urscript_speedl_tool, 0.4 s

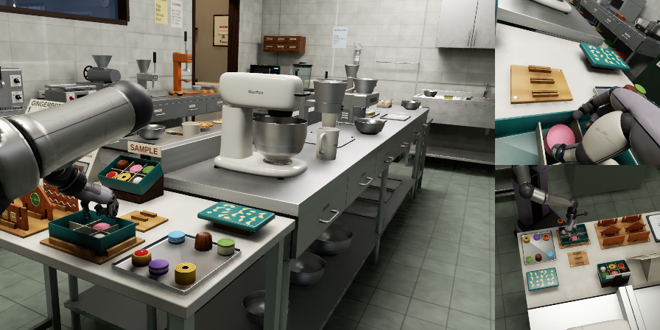R -340 386 972, -11 92 38, 96 0 27, 27, tips 13 12 105, 12 66 105, 5 36 62, -8 34 55. Base. Camera 441, 1 25 97, 100 -4 0

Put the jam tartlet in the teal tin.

speedl(in_tool([-0.110, 0.111, -0.118, 0.43, 0.09, -0.90]), a=5)
rq_move(171)
set_thumb([0.000, 0.000, 0.000])
set_index([0.000, 0.000, 0.000])
set_middle([0.000, 0.000, 0.000])
set_ring([0.000, 0.000, 0.003])
set_base([0.000, 0.000, 0.000])
